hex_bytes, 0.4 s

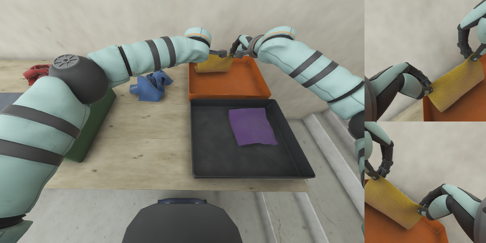R 215 290 519, -20 88 42, 1 -43 90, 1, tips 14 34 103, 17 47 104, 3 48 104. L 90 288 517, 23 88 42, 2 43 -90, 1, tips 13 -33 103, 17 -46 105, 3 -48 105. Base. Head 0 40. Camera 1203, 0 85 53, 100 0 0

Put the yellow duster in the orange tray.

7F271B83D834804804FED8008008008008008008008008007DE8DF8377CC7FC7F1FFF800800800800800800800800800800800800800800
